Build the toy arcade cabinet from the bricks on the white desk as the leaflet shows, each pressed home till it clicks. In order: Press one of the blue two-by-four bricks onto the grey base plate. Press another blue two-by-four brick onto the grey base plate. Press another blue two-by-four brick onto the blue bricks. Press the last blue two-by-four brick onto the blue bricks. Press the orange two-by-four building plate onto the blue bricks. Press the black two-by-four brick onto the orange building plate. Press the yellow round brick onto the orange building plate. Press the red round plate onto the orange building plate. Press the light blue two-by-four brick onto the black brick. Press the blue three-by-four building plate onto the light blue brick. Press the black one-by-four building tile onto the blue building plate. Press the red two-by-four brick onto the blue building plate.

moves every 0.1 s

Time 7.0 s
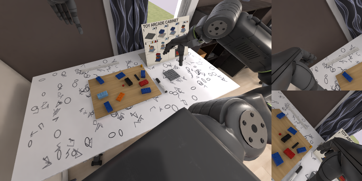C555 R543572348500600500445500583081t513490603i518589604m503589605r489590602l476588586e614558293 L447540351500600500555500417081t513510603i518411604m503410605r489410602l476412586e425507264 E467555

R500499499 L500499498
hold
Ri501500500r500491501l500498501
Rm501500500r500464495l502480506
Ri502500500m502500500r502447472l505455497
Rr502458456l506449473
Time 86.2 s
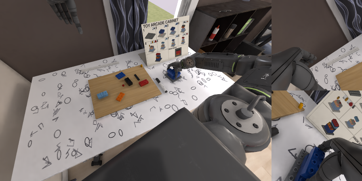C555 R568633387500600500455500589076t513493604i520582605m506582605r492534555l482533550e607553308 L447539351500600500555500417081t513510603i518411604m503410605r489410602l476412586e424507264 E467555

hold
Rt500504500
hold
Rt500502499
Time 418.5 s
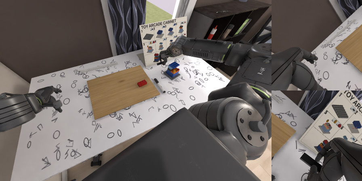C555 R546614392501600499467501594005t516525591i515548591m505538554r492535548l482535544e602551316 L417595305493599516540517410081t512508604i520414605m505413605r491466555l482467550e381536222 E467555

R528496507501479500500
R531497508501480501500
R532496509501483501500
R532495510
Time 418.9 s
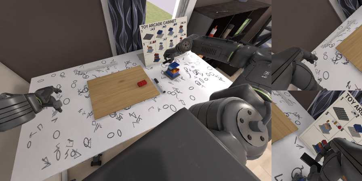C555 R556613395500600499447500585005t516525591i515548591m505538554r492535548l482535544e604553312 L417595305493599516540517410081t512508604i520414605m505413605r491466555l482467550e380536222 E467555

R531496510
R529497509500498499500t500506498i501496499
R525500507
R520504506
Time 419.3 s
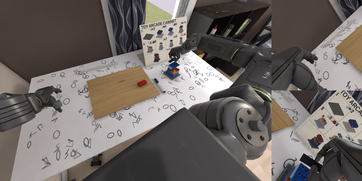C555 R565613398500600499445501583005t515526591i516548592m505538554r492535548l482535544e604553312 L417595305493599516540517410081t512508604i520414605m505413605r491466555l482467550e380536222 E467555

R514508504
R508512503
R504511501
R501509500
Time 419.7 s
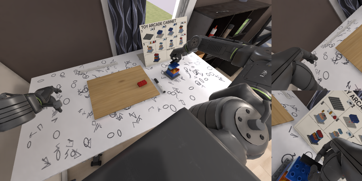C555 R569616400500600499445501583004t515526591i516548592m505538554r492535548l482535544e604552313 L417595305493599516540517410081t512508604i520414605m505413605r491466555l482467550e380536222 E467555

R500505499
hold
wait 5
R499498498
hold
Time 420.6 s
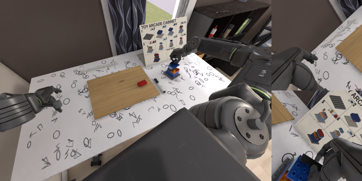C555 R569618400501600499445501583004t515526591i516548592m505538554r492535548l482535544e603552313 L417595305493599516540517410081t512508604i520414605m505413605r491466555l482467550e380536222 E467555

hold
hold
R499499499498501501500
R499500499496501503500
R500501499494502504500
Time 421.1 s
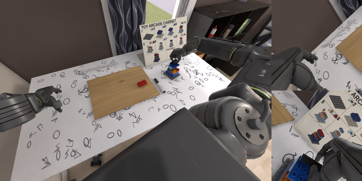C555 R568618400499600497445502584004t515526591i516548592m505538554r492535548l482535544e603552314 L417595305493599516540517410081t512508604i520414605m505413605r491466555l482467550e380536222 E467555

R500501499493502504500
R499501499493502504500
R499501499494502503500
R499502499496502502500
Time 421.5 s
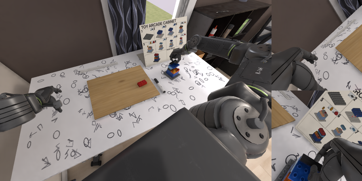C555 R568618399495599489447506585004t515526591i516548592m505538554r492535548l482535544e601551316 L417595305493599516540517410081t512508604i520414605m505413605r491466555l482467550e380536222 E467555

R499502499
hold
R500500499
R500499499500500500500
hold
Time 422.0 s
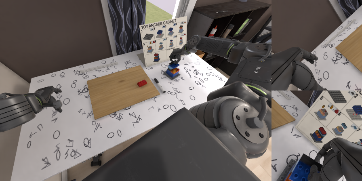C555 R568619399494599488448507585004t515526591i516548592m505538554r492535548l482535544e600551317 L417595305493599516540517410081t512508604i520414605m505413605r491466555l482467550e380536222 E467555

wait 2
R500499499
R501500499
hold
R501501499
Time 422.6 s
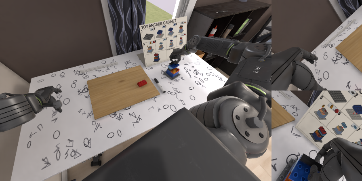C555 R568620399494599487448507585004t515526591i516548592m505538554r492535548l482535544e600551317 L417595305493599516540517410081t512508604i520414605m505413605r491466555l482467550e380536222 E467555

hold
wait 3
R500500498
R500501498
R500502498
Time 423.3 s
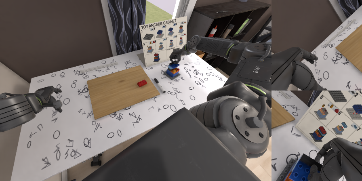C555 R569620400494599488448507585004t515526591i516548592m505538554r492535548l482535544e600551317 L417595305493599516540517410081t512508604i520414605m505413605r491466555l482467550e380536222 E467555

hold
hold
hold
R500503498
R501504498
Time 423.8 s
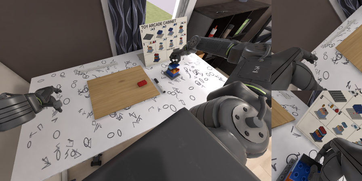C555 R569620400493599488448507585004t515526591i516548591m505538554r492535548l482535544e600551318 L417595305493599516540517410081t512508604i520414605m505413605r491466555l482467550e381536222 E467555

R501505498
R500506498
hold
hold
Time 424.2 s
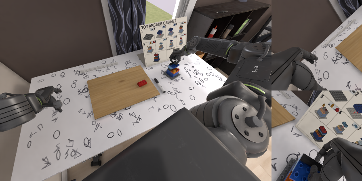C555 R569621400493599488448507585005t515526591i516548591m505538554r492535548l482535544e600551318 L417595305493599516540517410081t512508604i520414605m505413605r491466555l482467550e381536222 E467555

R500504498
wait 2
R500505498
R500506498
R500507498
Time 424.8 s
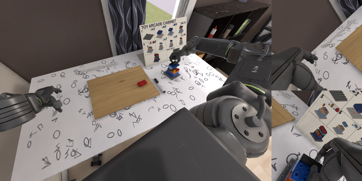C555 R568621400493599488448507585005t515526590i516548591m505538554r492535548l482535544e600551318 L417595305493599516540517410081t512508604i520414605m505413605r491466555l482467550e381536222 E467555

R499508498
hold
hold
hold
R500505499
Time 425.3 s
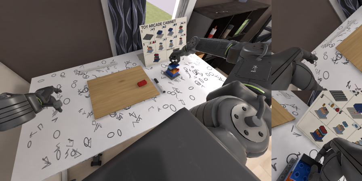C555 R568621400493599488448507585005t515526590i516548591m505538554r492535548l482535544e599551319 L417595306493598516540517410081t512508604i520414605m505413605r491466555l482467550e381536223 E467555

R500503499
R500501499
R500499498
hold
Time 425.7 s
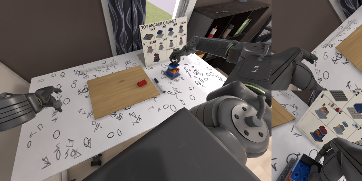C555 R568621400494599488448507585005t515526591i516548591m505538554r492535548l482535544e599551318 L417595305493599516540517410081t512508604i520414605m505413605r491466555l482467550e380536222 E467555

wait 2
Rt500504498i500497498
Rt500501499i500499499
Rt500499500i500501500
Rt500498500
Rt500497500i500502500
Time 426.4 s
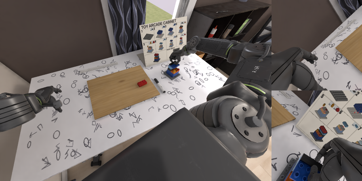C555 R568621399494599487448507585006t515525590i516549591m505538554r492535548l482535544e600551318 L417595305493599516540517410081t512508604i520414605m505413605r491466555l482467550e380536222 E467555

Rt500497500i500503500
Rt500497500i500505500
Rt500499500i499505501
Ri499505501
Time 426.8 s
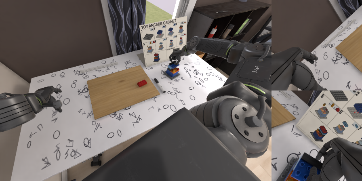C555 R568621399494599488448507585011t515522590i515552591m505538554r492535548l482535544e600551318 L417595305493599516540517410081t512508604i520414605m505413605r491466555l482467550e380536222 E467555

hold
Rt500501500i500503500m500499502r500500502l500500501
Ri500501500m500499505r500499504
Rm500499506r500499503l501498503
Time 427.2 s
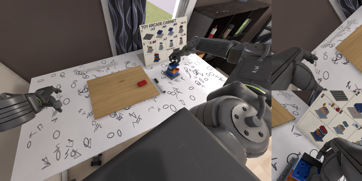C555 R568621399494599487448507585011t515523590i515556591m505537557r492534551l482535545e600551317 L417595305493599516540517410081t512508604i520414605m505413605r491466555l482467550e380536222 E467555

Rm500500505l500499503
Rm500500503r500500502
R500496499m500500502l500500501
R499492499l500500501
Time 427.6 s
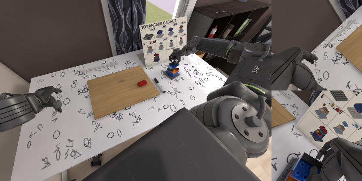C555 R568621399494599487448507585011t515523590i515556591m505536562r492534553l482534548e600551317 L417595305493599516540517410081t512508604i520414605m505413605r491466555l482467550e380536222 E467555

R499484499m500500501r500500503l501499503
R499476498r500500502l500500501
R492472494l500500501
R480475487
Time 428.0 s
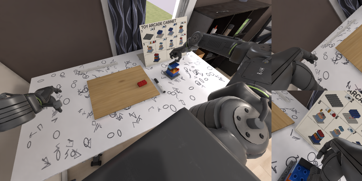C555 R567614399494599488448507585011t515523590i515556591m505536562r492534555l482533549e601551316 L417595305493599516540517410081t512508604i520414605m505413605r491466555l482467550e380536222 E467555

R466484478501500499500
R455494472502500499500
R448502467504500498500
R445507465504500498500
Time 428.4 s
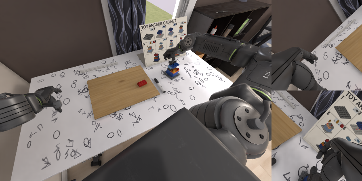C555 R553612390496599491448506585011t515523590i515556591m505536562r492534555l482533550e604552312 L417595305493599516540517410081t512508604i520414605m505413605r491466555l482467550e380536222 E467555

R444508465505500498500
R445509467505500498500
R445509468505500498500
R445510468504500498500
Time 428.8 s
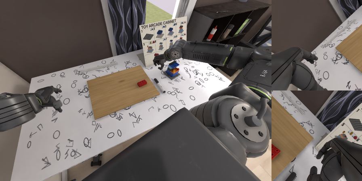C555 R535615379499600496449503586011t515523590i515556591m505536562r492534555l482533550e603552313 L417595305493599516540517410081t512508604i520414605m505413605r491466555l482467550e380536222 E467555

R446508469503500499500
R450507471503500499500
R456508473
R463510477
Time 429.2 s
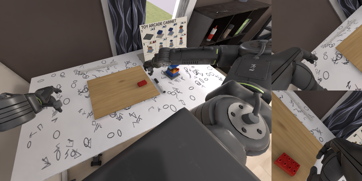C555 R519618370501600500449501586011t515523590i515556591m505536562r492534555l482533550e597551320 L417595305493599516540517410081t512508604i520414605m505413605r491466555l482467550e381536222 E467555

R471514481e479497520
R480519486
R488521490
R495521494
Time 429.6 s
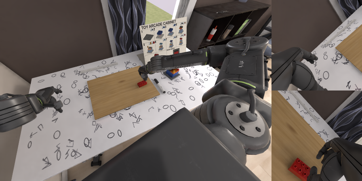C555 R512626366501600499449501586011t515523590i515556591m505536562r492534555l482533550e591551326 L417596305493599516540517410081t512508604i520414605m505413605r491466555l482467550e381536222 E467555

R498516497
R500512499
R500507500
R501504500
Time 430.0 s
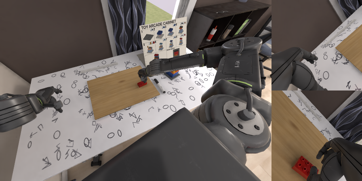C555 R512630366500600499449501586011t515523590i515556591m505536562r492534555l482533550e590553327 L417596305493599516540517410081t512508604i520414605m505413605r491466555l482467550e381536222 E467555

hold
hold
R500499499
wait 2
Rt500498504i499503505m500500504
Rt500489511i500513512m499503518
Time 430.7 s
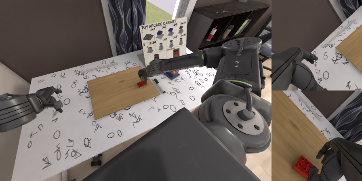C555 R512630366500600499449501586012t515522591i515557593m505536563r492534555l482533550e590553327 L417596305493599516540517410081t512508604i520414605m505413605r491466555l482467550e381536222 E467555

Rt500476514i503525513m499521536
Rt499473509i504526507m500541536
Rt498479502i505515501m501548522
Rt498489498i503508499m501531506
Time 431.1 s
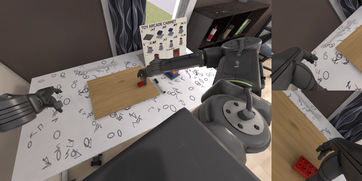C555 R512630366500600499449501586073t514494605i518586605m505574605r492534555l482533550e590553327 L417596305493599516540517410081t512508604i520414605m505413605r491466555l482467550e381536222 E467555

Rm501516500
hold
Rm500503500
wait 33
R500501499t500504501i500499500m500499500
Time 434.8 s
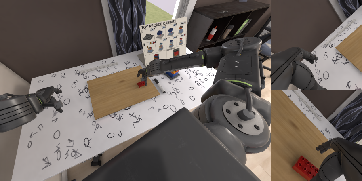C555 R512630366500600499449501586081t513490603i520588605m505590605r492534555l482533550e590553327 L417596305493599516540517410081t512508604i520414605m505413605r491466555l482467550e381536222 E467555

R500504499t500511502i500493501m500493500
R500507499t500516501i500489500m500488500
R500509499t500513500m500488500
R500511499t500510500i501496499m500488500
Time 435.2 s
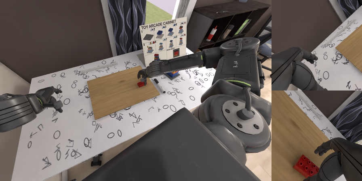C555 R512632366500600499449501586060t513505605i519576606m505579605r492534555l482533550e589553328 L417596305493599516540517410081t512508604i520414605m505413605r491466555l482467550e381536222 E467555

R501512498t500504500i501494499m500494500
R501512498t500503500i500496500m500495500
R501510499i500497500m500496500
R500508499t500504500m500498500
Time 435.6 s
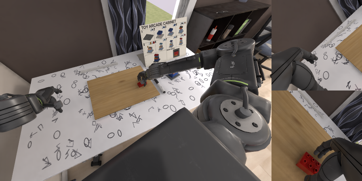C555 R512636366500600499449501586049t513509605i520571606m505571605r492534555l482533550e588555328 L417596305493599516540517410081t512508604i520414605m505413605r491466555l482467550e381536222 E467555

R500505500t501515498i499493499m500494498r500500499l500500499
Rt500501500i500500499m500498500r500500501l500500501
R500501499t500495500i500499500m500501500
hold
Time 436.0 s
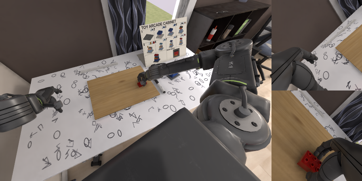C555 R512638366500600499449501586042t513514604i520569605m505568605r492534556l482533550e587555329 L417596305493599516540517410081t512508604i520414605m505413605r491466555l482467550e381536222 E467555

Rm500501500
hold
R500499499
Rt500505500i500495500m500495500
hold
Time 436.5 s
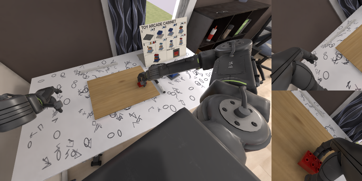C555 R512638366500600499449501586042t513512604i520566605m505566605r492534556l482533551e587555329 L417596305493599516540517410081t512508604i520414605m505413605r491466555l482467550e381536222 E467555

Rt500505500i500495500m500495500
Rt500504500i500495500m500495500
Rt500504500i500495500m500495500
Rt500504500i500495500m500495500
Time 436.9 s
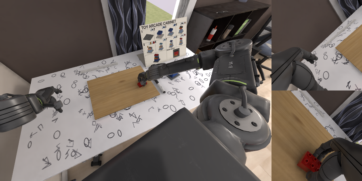C555 R512638366500600499449501586031t513517604i520560606m505560605r492534556l482533551e587555329 L417596305493599516540517410081t512508604i520414605m505413605r491466555l482467550e381536222 E467555

Rt500504500i500494500m500495500
Rt499500500i500499500m501500500
Rt500511498i499495499m500496499r500500499l500500499
Rt502523494i499490497m499491497r500500497l501500498
